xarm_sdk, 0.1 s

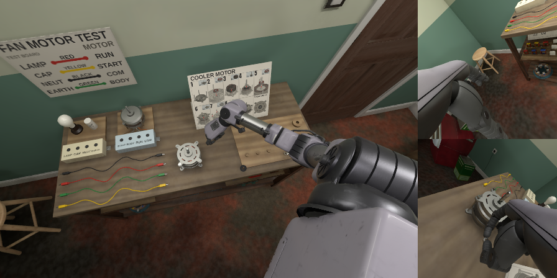R 386 -394 89, 1 -1 -100, 51 86 0, 0, tips 15 35 108, 21 54 110, 5 45 63, -12 43 56, -28 40 51. L 265 414 197, 0 0 -100, -99 -14 0, 96, tips 15 12 123, 26 -105 124, 5 -106 125, -16 -106 122, -40 -102 103. Base. Head -57 65. Camera 193 -51 953, 23 -35 -91, -84 -54 0
right.set_servo_cartesian([385.8, -394.0, 88.7, 179.9, 0.9, 149.7])
right.set_gripper_position(0)
right.move_thumb(14.9, 34.9, 108.5)
right.move_index(21.4, 53.7, 109.9)
right.move_middle(5.0, 45.2, 63.0)
right.move_ring(-11.8, 42.7, 55.5)
right.move_little(-27.8, 40.3, 51.2)
left.set_servo_cartesian([265.2, 414.2, 197.5, 179.9, 0.2, -82.0])
left.set_gripper_position(850)
left.move_thumb(15.0, 12.0, 123.1)
left.move_index(25.9, -105.5, 124.4)
left.move_middle(5.0, -106.2, 125.3)
left.move_ring(-16.1, -106.3, 121.7)
left.move_little(-39.7, -102.0, 103.2)
base.move(0.0, 0.0, 0.0)
head.move(-57.0, 65.0)

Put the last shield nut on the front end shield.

right.set_servo_cartesian([427.6, -363.0, 93.7, 180.0, 0.2, 173.2])
right.set_gripper_position(3)
right.move_thumb(16.2, 41.8, 105.4)
right.move_index(21.4, 47.8, 106.0)
right.move_middle(5.0, 45.2, 62.9)
right.move_ring(-11.7, 42.7, 55.5)
right.move_little(-27.6, 40.4, 51.1)
left.set_servo_cartesian([265.4, 414.2, 197.5, 179.8, 0.1, -82.0])
left.move_thumb(15.0, 11.9, 123.1)
left.move_index(25.9, -105.4, 124.4)
base.move(0.1, 0.2, 0.0)
